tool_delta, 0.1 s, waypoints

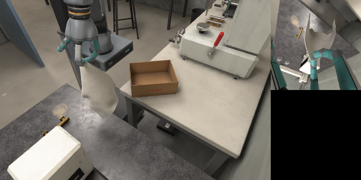R -177 358 453, -11 98 -18, 85 0 -52, 70, tips 0 -115 124, 6 -3 131, -7 -4 130. Camera 771, -2 73 68, 100 3 0

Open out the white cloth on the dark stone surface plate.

R520512506501507507499t500500500i486498491m513500492
